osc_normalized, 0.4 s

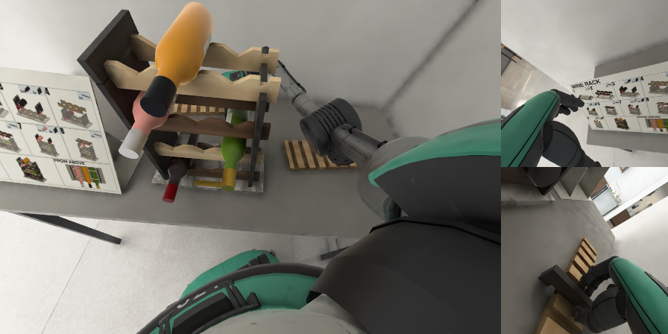R 689 -244 39, 29 8 -95, 30 94 17, 20, tips 15 29 124, 24 64 125, 6 64 125, -10 40 66, -21 39 60. L 484 356 426, 0 0 -100, -100 0 0, 96, tips 15 12 123, 21 -106 124, 4 -106 125, -13 -107 122, -28 -104 102. Base. Head -27 50. Camera 130 -35 501, 45 -29 -84, -45 -89 7

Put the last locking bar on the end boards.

[0.000, 0.000, 0.000, 0.000, 0.000, 0.000, 0.83, 0.001, 0.043, 0.002, 0.000, -0.038, 0.001, 0.000, -0.036, 0.003, 0.000, 0.000, 0.000, 0.000, 0.000, 0.000, 0.000, 0.000, 0.000, 0.000, 0.000, 0.000, -1.00, 0.000, 0.000, 0.000, 0.000, 0.000, 0.000, 0.000, 0.000, 0.000, 0.000, 0.000, 0.000, 0.000, 0.000, 0.000, 0.000, 0.000, 0.000, 0.000, 0.000]
